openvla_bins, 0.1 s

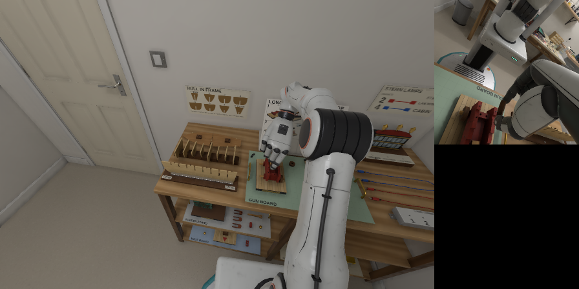R 251 78 773, -9 74 67, -38 60 -70, 18, tips 22 39 176, 21 93 178, 10 64 90, -15 61 80, -32 59 73. Base. Camera 1538, 0 -72 -70

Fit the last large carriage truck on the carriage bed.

117 132 135 119 132 106 6 128 128 128 128 128 128 128 128 128 128 128 128 128 128 128 128 128 128
